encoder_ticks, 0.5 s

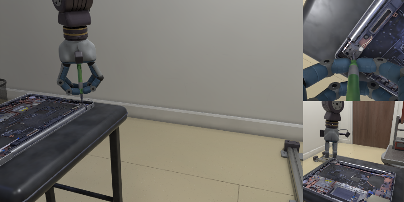R joints 35 87 67 -7 19 -65, 798 -377 522, 7 -10 -99, 79 61 -1, 4, tips 19 -9 129, 18 11 130, -18 5 133, -18 -4 133. Torso joints 436. Camera 374 237 751, 31 -89 -34, -94 -33 0
2441,3043,2815,1965,2264,1304,4,19,-9,129,18,11,130,-18,5,133,-18,-4,133,436

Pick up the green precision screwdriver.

2442,3044,2822,1983,2248,1143,0,19,6,118,18,-15,111,-18,-25,106,-18,25,106,436
